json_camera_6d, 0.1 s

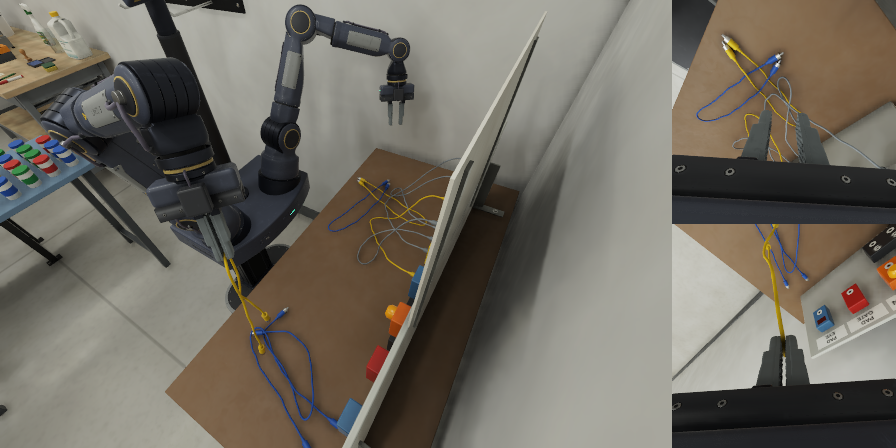R -169 40 455, 18 88 44, 95 -27 16, 3. L 214 -369 1087, 7 85 53, 100 -6 -3, 25. Base. Camera 1652, -6 -65 -76
{"right": {"position": [-0.169, 0.040, 0.455], "rotation": [-0.256, -0.386, 0.886, 0.950, -0.271, 0.156], "gripper": 0.003}, "left": {"position": [0.214, -0.369, 1.087], "rotation": [-0.009, -0.528, 0.849, 0.998, -0.062, -0.028], "gripper": 0.025}, "base": [0.000, 0.000, 0.000]}

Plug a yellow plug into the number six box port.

{"right": {"position": [-0.170, 0.040, 0.455], "rotation": [-0.256, -0.386, 0.886, 0.950, -0.271, 0.156], "gripper": 0.000}, "left": {"position": [0.214, -0.369, 1.087], "rotation": [-0.009, -0.528, 0.849, 0.998, -0.062, -0.028], "gripper": 0.025}, "base": [0.000, 0.000, 0.000]}
